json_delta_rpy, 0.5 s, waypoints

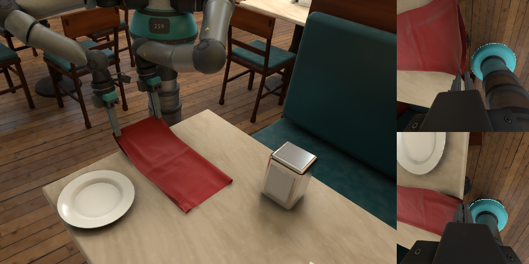R 293 -113 810, 20 20 -96, -68 -68 -28, 2. L 181 -1 811, 17 20 -97, -67 -69 -26, 8. Camera 1052 160 1429, -79 -1 -62, -5 100 5

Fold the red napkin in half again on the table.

{"right": {"position": {"x": -22.4, "y": -21.1, "z": 85.1}, "rotation": {"roll": -9.9, "pitch": 15.4, "yaw": -0.9}, "grip": 0.07}, "left": {"position": {"x": -19.0, "y": -22.2, "z": 83.6}, "rotation": {"roll": -9.8, "pitch": 13.0, "yaw": -1.2}, "grip": 0.08}}
